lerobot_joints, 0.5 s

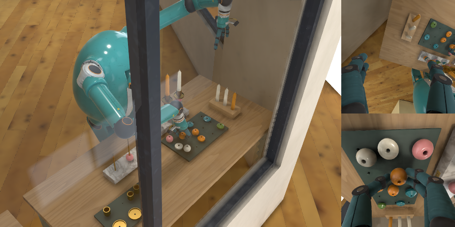R joints 75 49 -76 107 76 -65 -90, 430 -66 57, 7 25 -97, -96 27 0, 29, tips 0 -24 145, 12 23 147, -12 22 146. L joints 94 81 -52 89 -76 115 -56, 445 367 394, 0 0 -100, 0 -100 0, 126, tips 0 75 145, 12 -74 147, -12 -74 147. Torso joints 479. Base. Camera 963 -1331 1432, -32 67 -67, 90 44 1
{"right_j1.pos": 75.4, "right_j2.pos": 49.1, "right_j3.pos": -76.4, "right_j4.pos": 106.8, "right_j5.pos": 76.0, "right_j6.pos": -64.8, "right_j7.pos": -90.0, "right_grip.pos": 23, "right_thumb_x.pos": 0.0, "right_thumb_y.pos": -23.6, "right_thumb_z.pos": 145.0, "right_index_x.pos": 11.5, "right_index_y.pos": 23.5, "right_index_z.pos": 146.6, "right_middle_x.pos": -11.5, "right_middle_y.pos": 22.4, "right_middle_z.pos": 146.4, "left_j1.pos": 93.8, "left_j2.pos": 80.9, "left_j3.pos": -51.8, "left_j4.pos": 88.9, "left_j5.pos": -76.3, "left_j6.pos": 115.1, "left_j7.pos": -55.5, "left_grip.pos": 100, "left_thumb_x.pos": 0.0, "left_thumb_y.pos": 75.1, "left_thumb_z.pos": 145.4, "left_index_x.pos": 11.5, "left_index_y.pos": -74.1, "left_index_z.pos": 146.5, "left_middle_x.pos": -11.5, "left_middle_y.pos": -74.1, "left_middle_z.pos": 146.5, "t1.pos": 479.4, "forward.pos": 0.0, "left.pos": 0.0, "turn_left.pos": 0.0}

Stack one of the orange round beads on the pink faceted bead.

{"right_j1.pos": 79.0, "right_j2.pos": 55.0, "right_j3.pos": -72.6, "right_j4.pos": 111.2, "right_j5.pos": 83.9, "right_j6.pos": -69.2, "right_j7.pos": -95.6, "right_grip.pos": 12, "right_thumb_x.pos": 0.0, "right_thumb_y.pos": -14.7, "right_thumb_z.pos": 142.0, "right_index_x.pos": 11.5, "right_index_y.pos": 15.4, "right_index_z.pos": 144.7, "right_middle_x.pos": -11.5, "right_middle_y.pos": 16.6, "right_middle_z.pos": 144.7, "left_j1.pos": 93.8, "left_j2.pos": 80.9, "left_j3.pos": -51.8, "left_j4.pos": 88.9, "left_j5.pos": -76.3, "left_j6.pos": 115.1, "left_j7.pos": -55.5, "left_grip.pos": 100, "left_thumb_x.pos": 0.0, "left_thumb_y.pos": 75.1, "left_thumb_z.pos": 145.4, "left_index_x.pos": 11.5, "left_index_y.pos": -74.1, "left_index_z.pos": 146.5, "left_middle_x.pos": -11.5, "left_middle_y.pos": -74.1, "left_middle_z.pos": 146.5, "t1.pos": 479.5, "forward.pos": 0.1, "left.pos": 0.0, "turn_left.pos": 0.0}
